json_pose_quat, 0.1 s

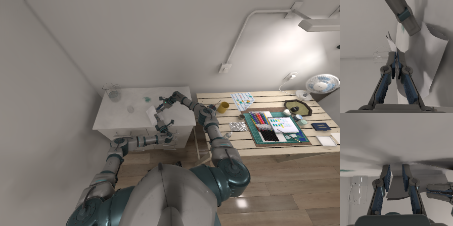R 625 -64 860, 1 76 -64, -100 1 0, 22. L 549 -30 894, 97 22 -10, -10 -3 -99, 2. Base. Head -15 58. Camera 64 -19 1698, 51 -14 -85, -26 -97 0
{"right": {"position": [0.625, -0.064, 0.860], "rotation": [0.301, -0.638, 0.645, 0.295], "gripper": 0.022}, "left": {"position": [0.549, -0.030, 0.894], "rotation": [0.523, -0.583, 0.461, -0.418], "gripper": 0.002}, "base": [0.000, 0.000, 0.000], "head": [-0.262, 1.011]}

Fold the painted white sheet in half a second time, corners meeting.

{"right": {"position": [0.624, -0.065, 0.858], "rotation": [0.301, -0.638, 0.645, 0.294]}, "left": {"position": [0.554, -0.054, 0.892], "rotation": [0.510, -0.594, 0.472, -0.405], "gripper": 0.000}, "head": [-0.259, 1.012]}
